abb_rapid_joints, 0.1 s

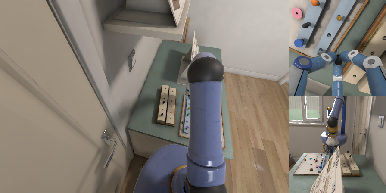R joints -21 46 -27 89 25 52 -105, 582 27 114, 0 0 -100, -1 100 0, 8, tips 0 -11 146, 11 6 146, -11 6 146. Torso joints 587. Base. Camera 11 172 782, 57 17 -80, 28 -96 0
MoveAbsJ [-21.3,45.7,-27.4,88.6,24.9,51.7,-105.1], vmax, fine, tool0;
g_MoveTo 7.8;
Set_thumb [0.0,-10.7,146.0];
Set_index [10.9,6.1,146.1];
Set_middle [-10.9,6.1,146.3];
Set_torso [586.8];
Set_base [0.0,0.0,0.0];

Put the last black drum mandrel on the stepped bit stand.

MoveAbsJ [-25.9,46.2,-28.1,85.4,25.4,54.8,-101.8], vmax, fine, tool0;
g_MoveTo 0.0;
Set_thumb [0.0,-6.6,144.1];
Set_index [5.0,3.1,143.3];
Set_middle [-4.9,2.6,143.3];
